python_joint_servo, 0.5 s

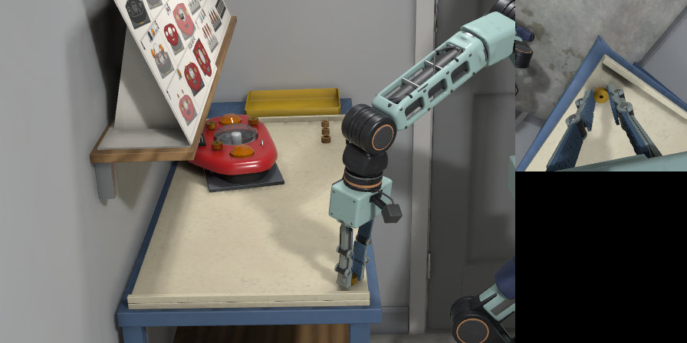R joints -61 44 -25 74 10 65 78, 476 399 37, 11 -9 -99, 64 77 0, 24. Torso joints 230. Base. Camera 524 1719 809, 7 -91 -40, -100 -6 -5
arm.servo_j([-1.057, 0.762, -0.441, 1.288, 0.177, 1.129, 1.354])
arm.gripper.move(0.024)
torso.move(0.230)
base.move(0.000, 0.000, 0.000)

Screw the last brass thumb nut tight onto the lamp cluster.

arm.servo_j([-1.060, 0.744, -0.444, 1.275, 0.170, 1.159, 1.357])
arm.gripper.move(0.014)
